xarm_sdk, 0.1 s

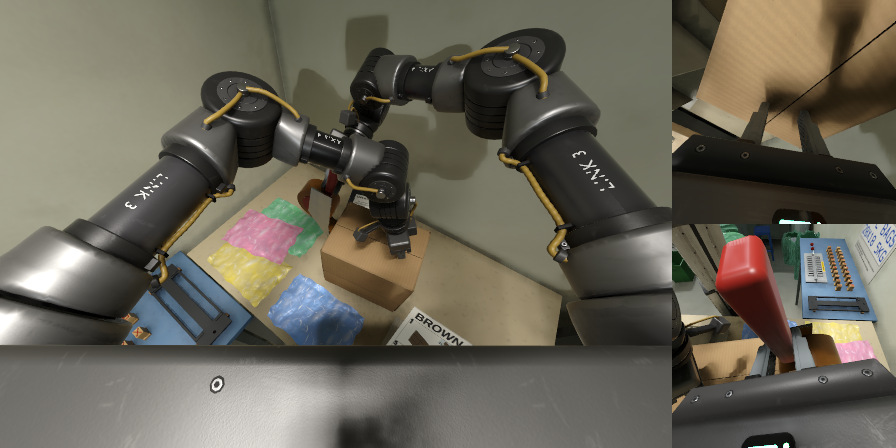R 497 13 388, -70 46 -55, 43 88 19, 22. L 411 -172 243, 1 -31 -95, 100 3 0, 40. Base. Head 0 56. Camera 122 2 784, 56 0 -83, 0 -100 0
right.set_servo_cartesian([497.4, 13.3, 387.8, 161.3, -54.5, 169.5])
right.set_gripper_position(169)
left.set_servo_cartesian([411.1, -172.1, 243.1, -179.9, 18.3, 91.7])
left.set_gripper_position(311)
base.move(0.0, 0.0, 0.0)
head.move(0.1, 56.0)

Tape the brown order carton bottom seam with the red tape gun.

right.set_servo_cartesian([496.7, 10.4, 412.7, 163.6, -55.0, 167.7])
right.set_gripper_position(4)
left.set_servo_cartesian([411.5, -171.6, 239.1, -179.9, 18.0, 91.9])
left.set_gripper_position(312)
head.move(0.2, 56.0)
